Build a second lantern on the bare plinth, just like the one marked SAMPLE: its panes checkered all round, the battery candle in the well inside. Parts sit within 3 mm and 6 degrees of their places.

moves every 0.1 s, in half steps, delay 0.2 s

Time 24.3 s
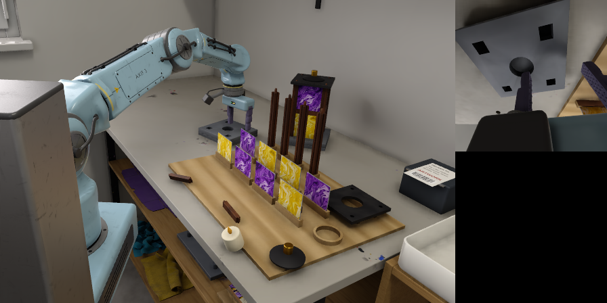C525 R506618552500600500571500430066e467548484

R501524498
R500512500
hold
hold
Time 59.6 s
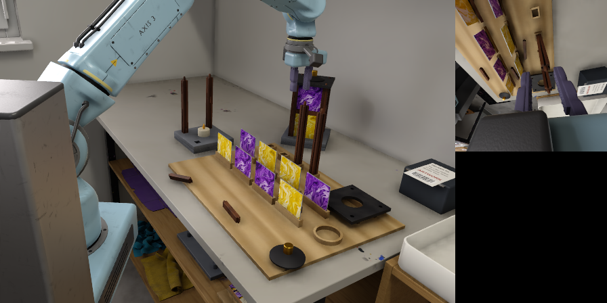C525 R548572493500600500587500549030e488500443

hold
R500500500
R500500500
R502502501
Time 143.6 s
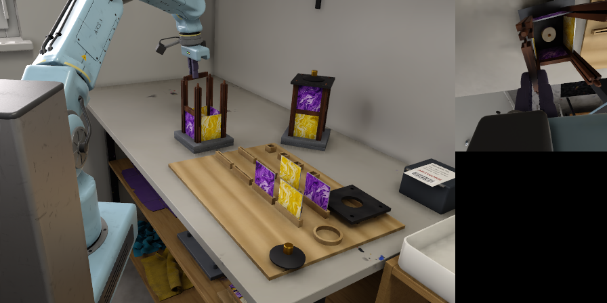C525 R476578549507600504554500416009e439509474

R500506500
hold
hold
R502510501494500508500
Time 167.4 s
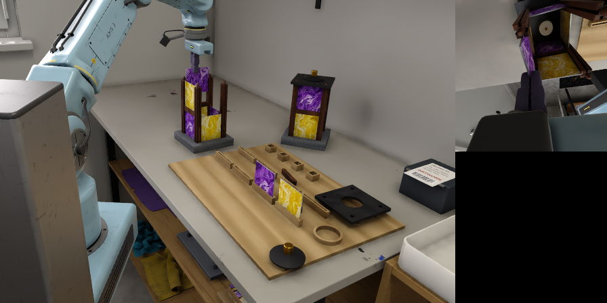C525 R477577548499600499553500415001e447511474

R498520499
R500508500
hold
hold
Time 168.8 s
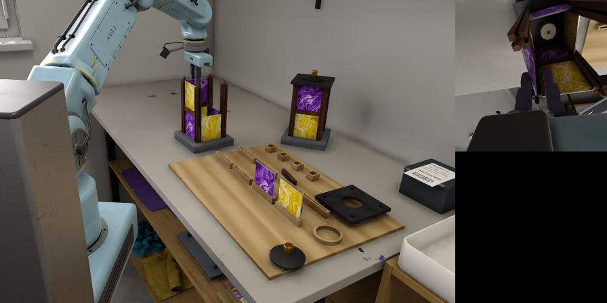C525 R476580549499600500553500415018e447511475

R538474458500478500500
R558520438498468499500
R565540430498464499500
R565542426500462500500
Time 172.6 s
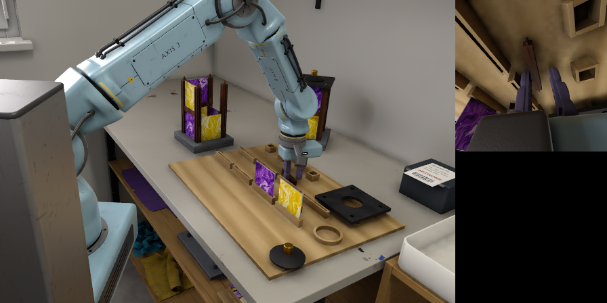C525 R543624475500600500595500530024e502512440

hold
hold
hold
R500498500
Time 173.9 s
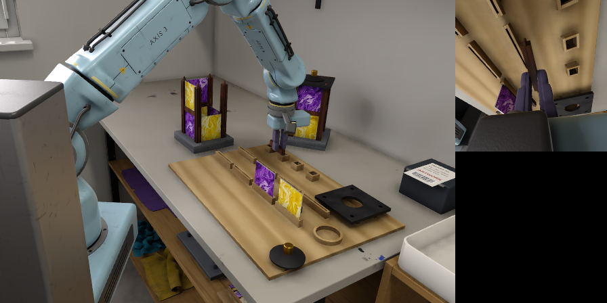C525 R533604489500600502593500536009e489501442

R454434565502492501500
R452434566502494501500
R453436562501494503500
R455434563503492503500
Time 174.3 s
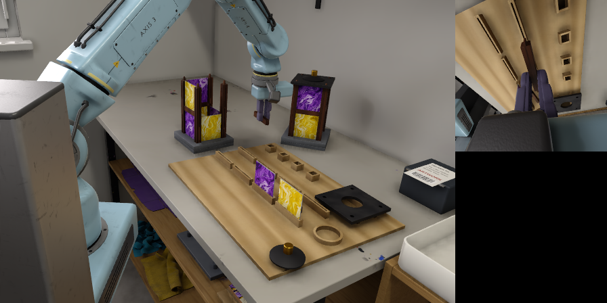C525 R523589504499600504591499541009e481497445

R454436565504492502500
R451438568502494501500
R447446571502492501500
R446466575504492502500
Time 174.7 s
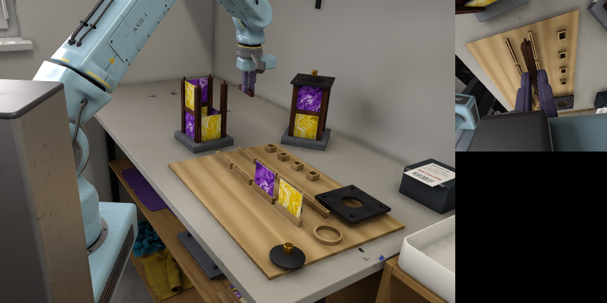C525 R512575518497600506589500546009e474496450

R443484580504492502500
R444502578502494501500
R451514568502494501500
R468522543
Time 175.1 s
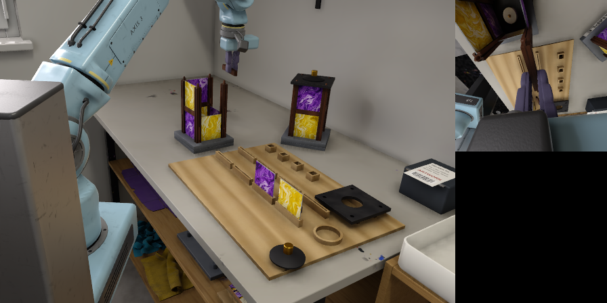C525 R500568535496600507586500551009e470502459

R486524522502498501500
R496518509
R499510502
R499506497
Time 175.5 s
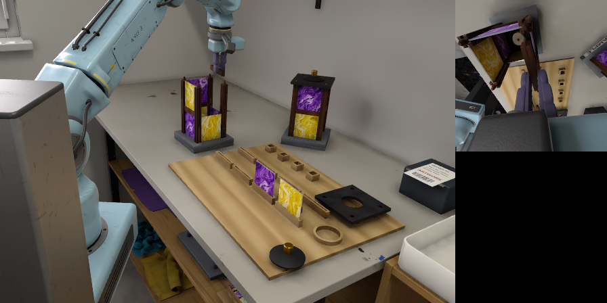C525 R494573543495600508585500553009e468507464

R501502498
hold
hold
hold
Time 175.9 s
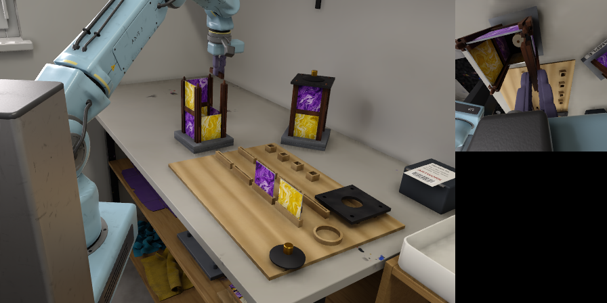C525 R494574543495600508585500553009e468507464

R500504500499500502500
R500510500500502504500
R500512500
R500510500500500500500
R497510501
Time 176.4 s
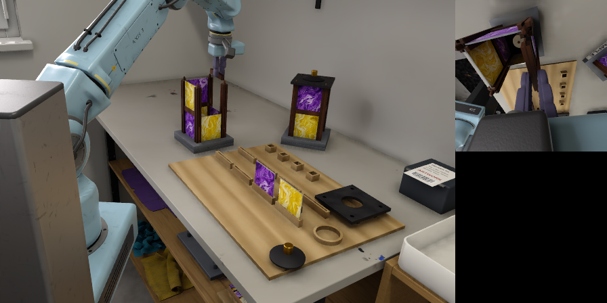C525 R494575543494599508585501553009e469508464

R498510499
R501508498
R501504498
R500506500
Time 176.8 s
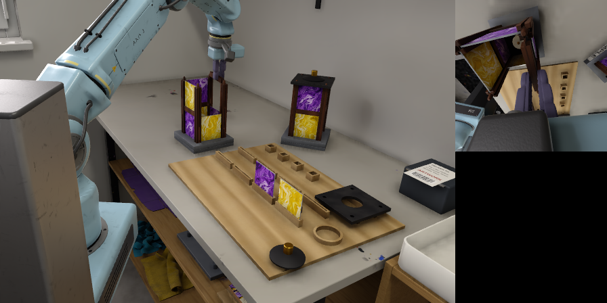C525 R494577543494600508585501553009e469508464

R500506500
R500508500
R500508500
hold
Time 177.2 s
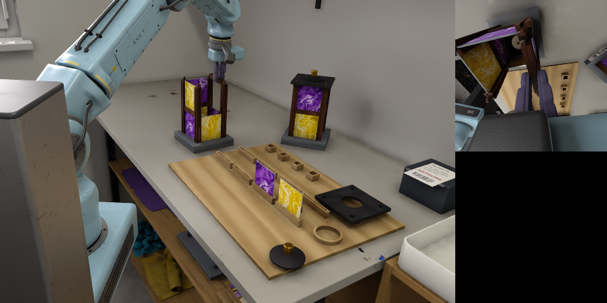C525 R494579543494600508585501553009e469508465

hold
hold
R499510502492500494500
R499522502484500491500
R499540502488500493500
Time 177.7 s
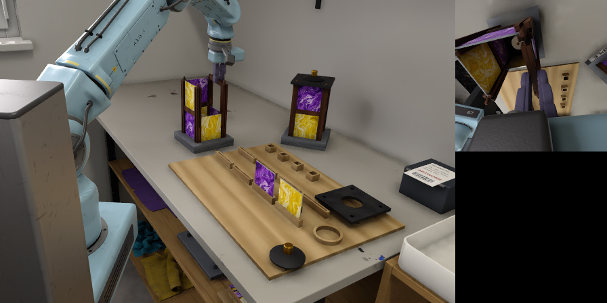C525 R494580543495600506585501553009e469510466

R500554500
R501562498
R500562500
R502550501
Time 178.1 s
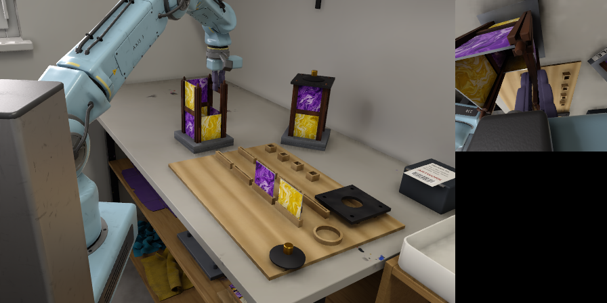C525 R494589543499600500585501553009e468515470

R500536500
R500522500
R500514500
hold
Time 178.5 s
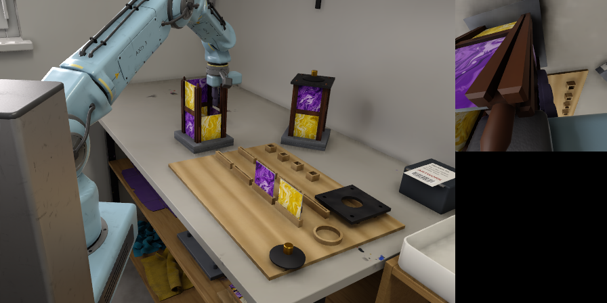C525 R494600543499600500585501553009e469518471

hold
hold
R500500500500500500515
hold
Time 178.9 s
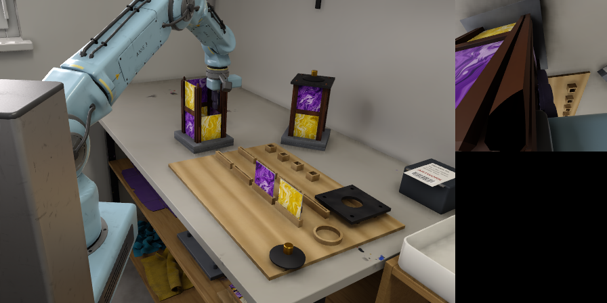C525 R494601543499600500585501553009e469519472

hold
hold
hold
hold
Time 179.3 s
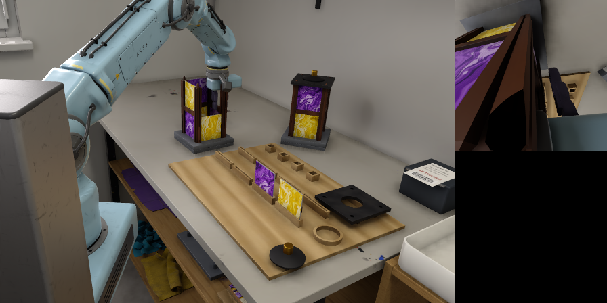C525 R494601543499600500585501553024e469519472

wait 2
R498482499500500500492
R496462498
R497442497
R501430498
R500414500
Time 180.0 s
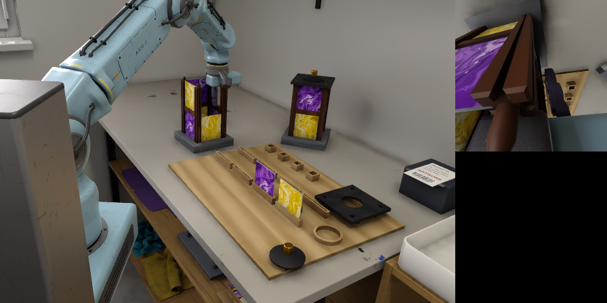C525 R493595543499600500585501553016e468515470

R501402498
R506400481
R515414461
R527454433
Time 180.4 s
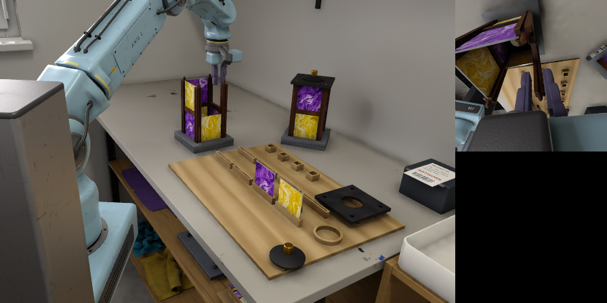C525 R494575542499600501585501553016e466508466

R536496413
R540522404498502499500
R538530403
R538532403
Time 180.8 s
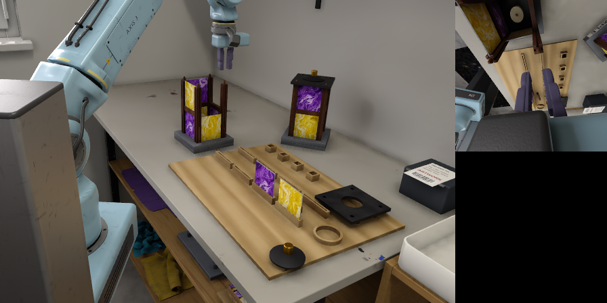C525 R501569524499600500585501552016e468495453

R539532406
R540534404500502500500
R538532403
R538532403
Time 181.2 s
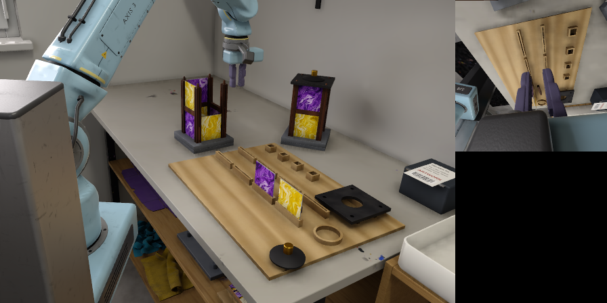C525 R509575505499600500586501552016e472488441

R539532401
R540532404500502500500
R539532406
R539534401498502499500
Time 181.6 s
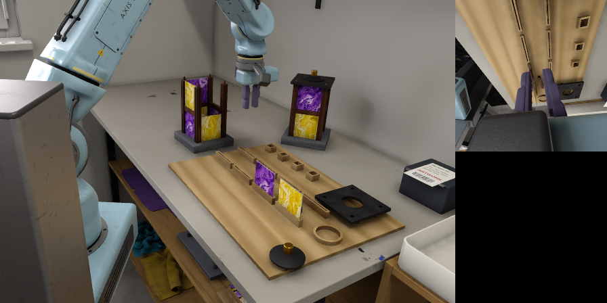C525 R518583481499600501586500551016e476484431

R539532401
R537530405
R540532404
R540532404500502500500
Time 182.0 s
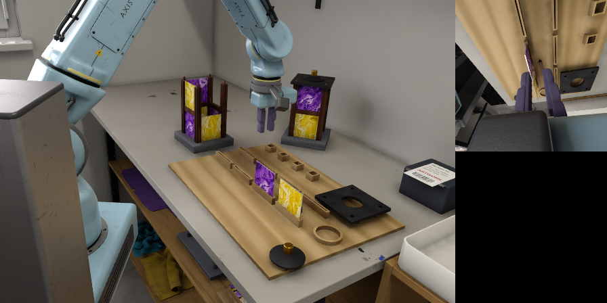C525 R526590462499600500587500550016e481483422

R538532403
R535534409
R533534420
R520532450498502499500
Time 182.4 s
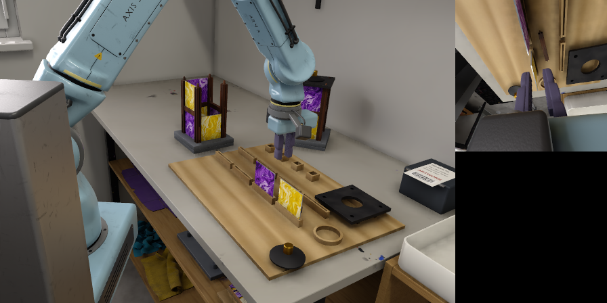C525 R535598439499600500587500549016e488485413

R508528477
R502518494
hold
hold
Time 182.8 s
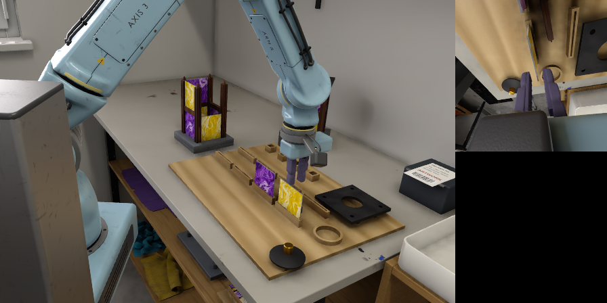C525 R538604432499600500588501548016e493488411

hold
R503514503
R505526504
R505528504
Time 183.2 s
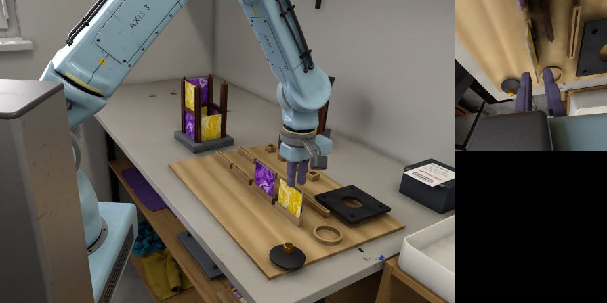C525 R538604432500600500588500548016e494489411

R504522502
R500512500
R500504500
hold
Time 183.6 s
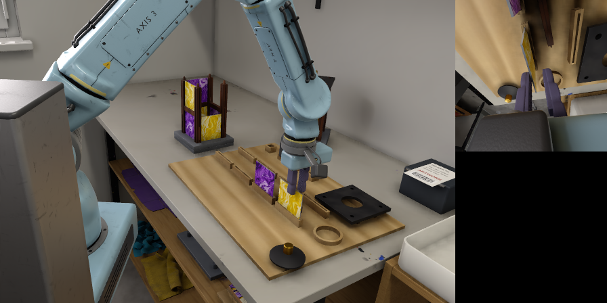C525 R539610432500600500588501548016e497492412

hold
R500500500500500500484
hold
hold
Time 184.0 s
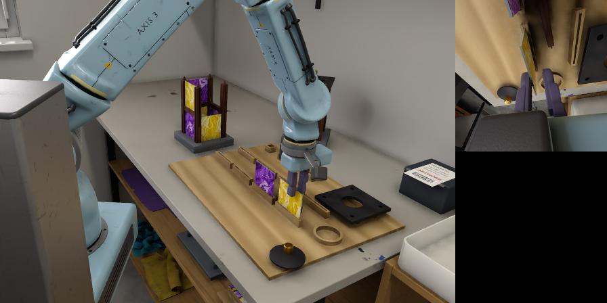C525 R539610432500600500588500548014e497492412

hold
R500496500
R500480500
R500460500
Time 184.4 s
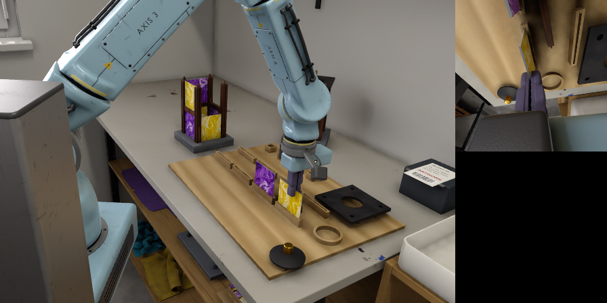C525 R539609432500600500588500548001e496491412

R498436499
R500414500
R500400500
R499398502
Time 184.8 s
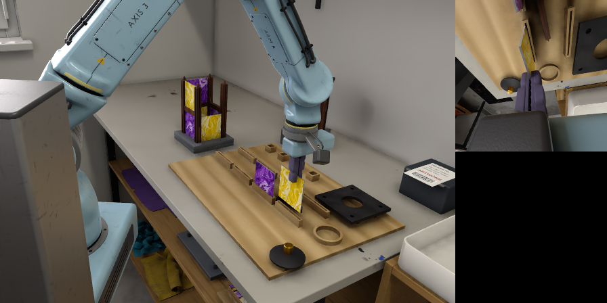C525 R539596432500600500588500548001e489485409

R494400513502500501500
R490404528
R479422552
R472442575501498503500
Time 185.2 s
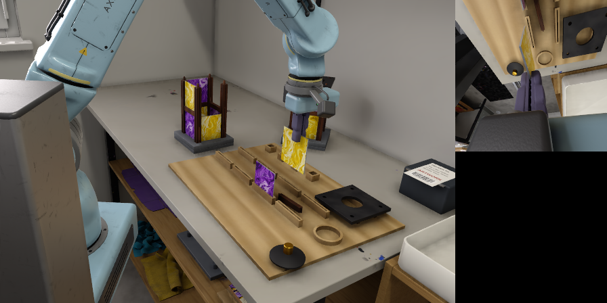C525 R538574435500600501587500548001e477477406

R465466590
R463482595502498501500
R461490599
R461490599504500502500
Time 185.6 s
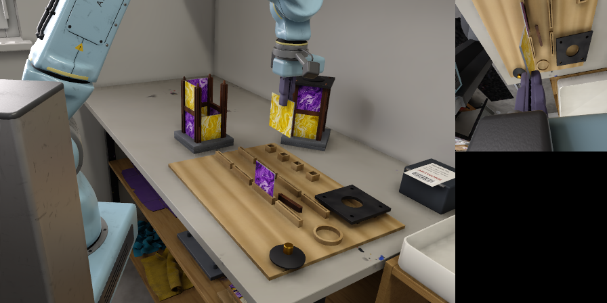C525 R530565454499600501587500550001e472475411

R464490598504498502500
R462490597
R461490599502498501500
R462490597
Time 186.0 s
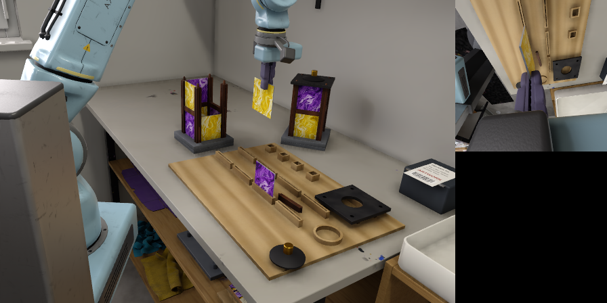C525 R522562476498600503586500551001e471478420

R462490597504500502500
R461492599
R461490601504498502500
R461490599
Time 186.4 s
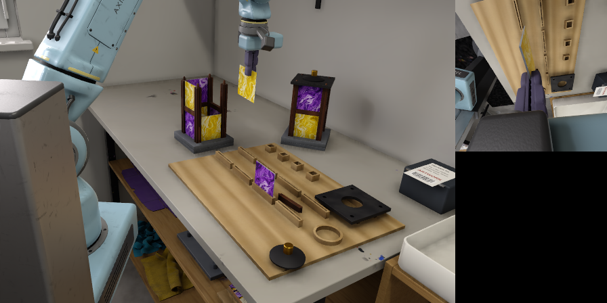C525 R513560497497600504586500551001e471482431

R462490597502498501500
R461490599502498501500
R462490597504498502500
R462490597
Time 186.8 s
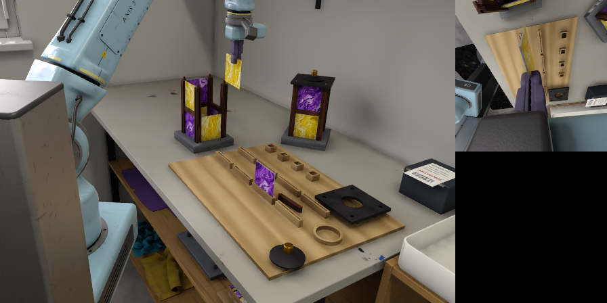C525 R505558519496600506585500552001e471490445

R465492591
R469496582502500501500
R479506554
R491516526
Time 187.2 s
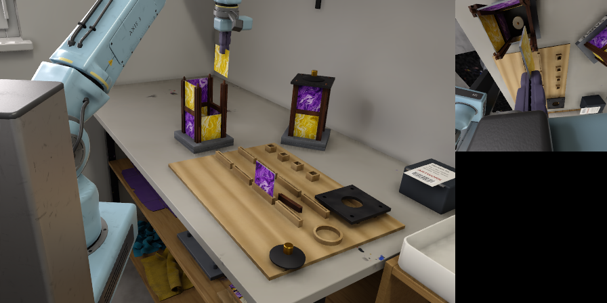C525 R497556539496600507585500553001e469502460

R499516508502500501500
R499512502
hold
hold
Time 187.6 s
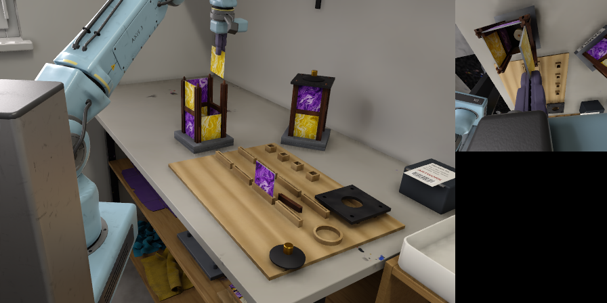C525 R496559543495600508585500553001e469505463

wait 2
R500504500498500499500
R499510502
R499512502497498501500
R500510500
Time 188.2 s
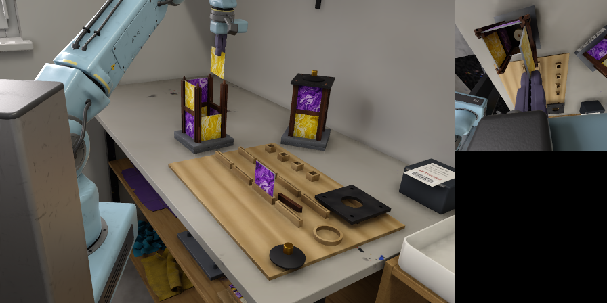C525 R496560543495600507585500553001e469506463

R500510500
R500510500
R500508500
R501506498
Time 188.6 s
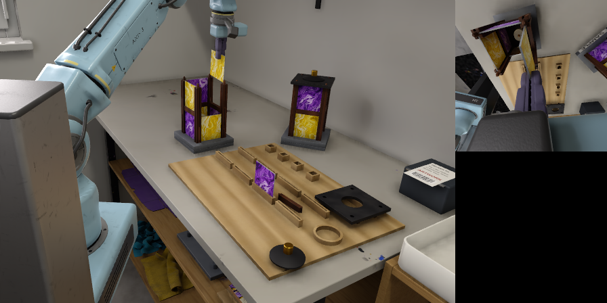C525 R495562543495600506584501554001e469507464

R501506498
R501506498
R500508500
R500506500
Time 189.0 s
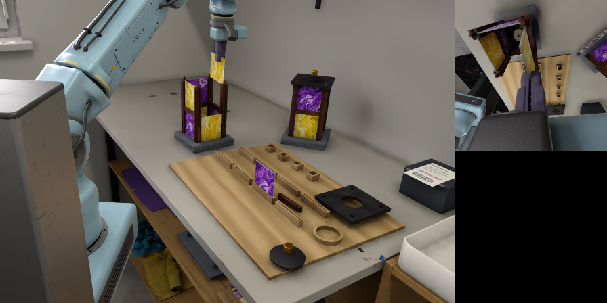C525 R496564543495600506584501554001e469507463

R500504500
R500502500
hold
hold
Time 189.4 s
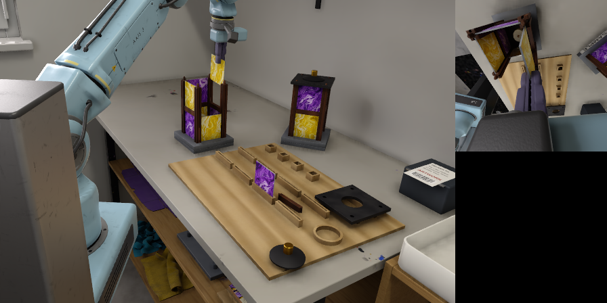C525 R496565543495600506584501554001e469507463

R496510505492500494500
R493522510485500489500
R493546510488500493500
R499562502
R503562497
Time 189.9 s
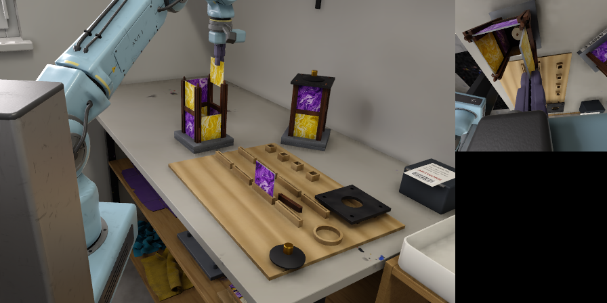C525 R494569544500600500584501554001e467512468

R500552500
R499536502
R500520500
hold
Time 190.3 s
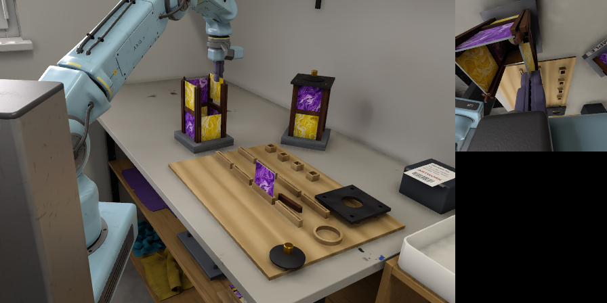C525 R495581544500600499584501554001e468514469

hold
hold
R500502500500500500510
hold
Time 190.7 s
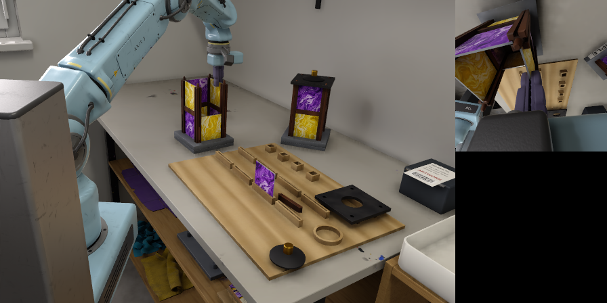C525 R495583544500600499584501554001e468514469

hold
hold
R500498500
hold
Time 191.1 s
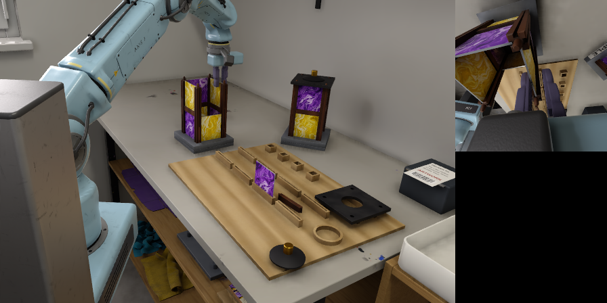C525 R495583544500600499584501554016e468514469

hold
R498482499
R499462497500500500503
R503440488500500500503
R512436472500500500503
